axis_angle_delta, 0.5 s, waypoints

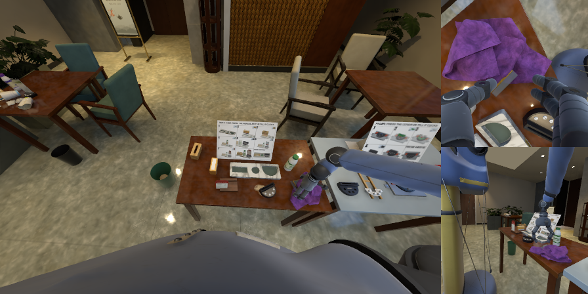R 503 -472 841, 2 -4 -100, -83 55 -4, 70, tips 0 -47 176, 15 45 178, -15 45 178. Base. Camera 129 -4 1742, 60 5 -80, 8 -100 -1

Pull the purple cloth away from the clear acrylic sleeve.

position: -0.5 0.1 1.5; rotation: 0.03 0.05 1.00 36.7; gripper: 7.0; thumb: 0.0 0.0 0.0; index: 0.0 0.0 0.0; middle: 0.0 0.0 0.0
base: 0.0 0.0 0.0
